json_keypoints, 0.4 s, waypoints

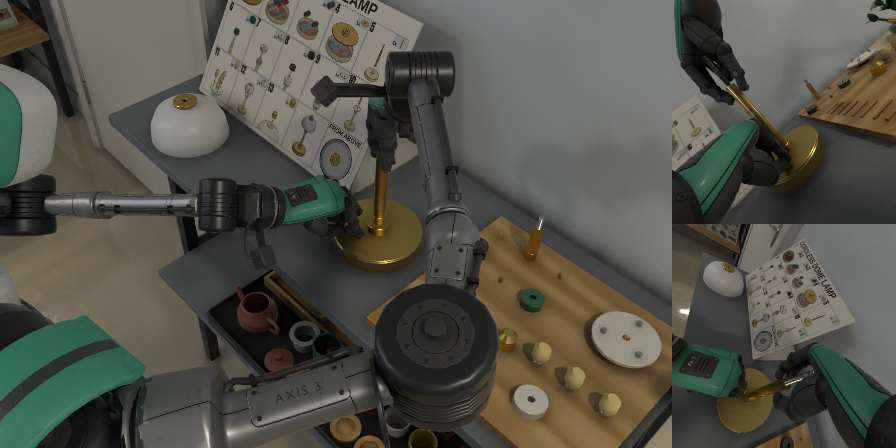R 603 -116 159, 0 -2 -100, 69 72 -1, 17, tips 14 31 124, 24 64 126, 6 63 125, -10 41 59, -21 40 53. L 563 -96 21, 45 -24 -86, -76 40 -51, 0, tips 10 -52 119, 16 -57 127, 6 -44 69, -10 -42 61, -21 -40 56. Base. Camera -13 -540 770, 55 45 -71, 64 -77 1
{"right": {"points": [602.4, -113.9, 279.3, 590.0, -129.8, 159.5, 616.0, -102.8, 159.1], "thumb": [14.0, 30.9, 123.6], "index": [24.2, 64.1, 125.6], "middle": [6.1, 62.7, 125.0], "ring": [-9.7, 40.5, 58.8], "little": [-21.4, 39.7, 53.0]}, "left": {"points": [508.9, -67.0, 124.5, 555.4, -91.7, 16.2, 570.6, -99.6, 26.4], "thumb": [9.6, -52.3, 118.7], "index": [15.8, -56.6, 126.8], "middle": [6.5, -43.9, 69.3], "ring": [-9.8, -41.5, 61.2], "little": [-21.1, -40.0, 55.9]}, "base": [0.0, 0.0, 0.000]}

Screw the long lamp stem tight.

{"right": {"points": [608.3, -112.9, 276.9, 609.3, -133.5, 157.2, 607.5, -96.5, 156.5], "thumb": [14.9, 30.8, 124.8], "index": [24.2, 63.1, 125.6], "middle": [6.1, 62.6, 124.9], "ring": [-9.7, 38.7, 62.6], "little": [-21.5, 39.7, 56.2]}, "left": {"points": [515.8, -66.2, 105.8, 559.1, -88.6, -4.3, 575.0, -96.8, 5.5], "thumb": [15.2, -47.6, 121.8], "index": [18.5, -42.0, 122.6], "ring": [-10.0, -41.5, 60.7], "little": [-20.7, -40.0, 56.1]}, "base": [-0.2, 0.0, 0.000]}
